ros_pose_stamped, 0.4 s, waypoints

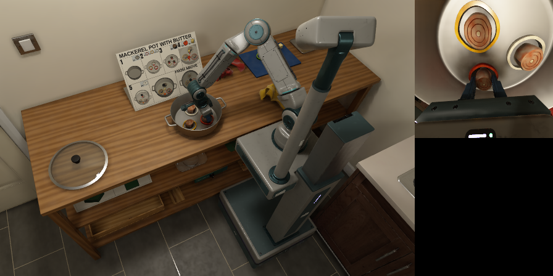R 387 259 30, 0 -26 -97, 100 0 0, 34. Base. Camera -474 727 1207, 51 -28 -81, -44 -90 3
pose: {position: {x: 0.3873, y: 0.2588, z: 0.0303}, orientation: {x: 0.702, y: 0.700, z: -0.092, w: 0.093}}
gripper: {position: 0.0338}
base: {forward: 0.0000, left: 0.0000, turn_left: 0.000}

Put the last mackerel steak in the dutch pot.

pose: {position: {x: 0.3873, y: 0.2589, z: 0.0302}, orientation: {x: 0.702, y: 0.700, z: -0.092, w: 0.093}}
gripper: {position: 0.0518}
